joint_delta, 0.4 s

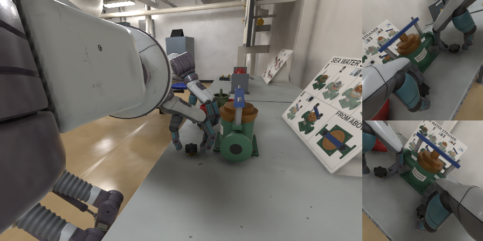R joints 142 43 -101 141 -120 86 -80, 560 -52 33, 0 0 -100, 100 2 0, 55, tips 21 20 153, 30 96 155, 5 96 154. L joints 110 63 -67 134 70 -70 33, 603 141 32, 0 0 -100, -79 61 0, 56, tips 21 -20 153, 30 -96 155, 6 -96 155. Torso joints 281. Camera 574 -556 323, -8 92 -38, 100 7 -4

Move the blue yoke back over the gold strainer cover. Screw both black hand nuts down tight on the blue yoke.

R500500499500498500501498t500502500i500498500m501499500 L511503487501499506503497t500498500i500502500m500502500 T499
